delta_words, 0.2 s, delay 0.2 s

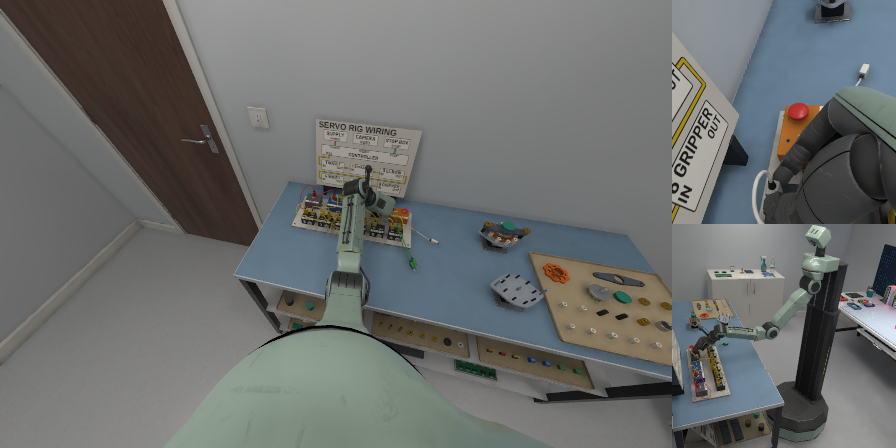R 197 693 708, 4 73 68, 91 25 -33, 2, tips 19 42 148, 21 71 150, 8 54 76, -13 51 68. Base. Head -8 50. Camera 778, 0 76 65, 100 0 0

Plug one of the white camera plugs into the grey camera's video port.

R left 9 down 6 away 2 tipnear 3 tipright 12 close 2t502519494i503481492m500500500r500500500 B500500500 E501500
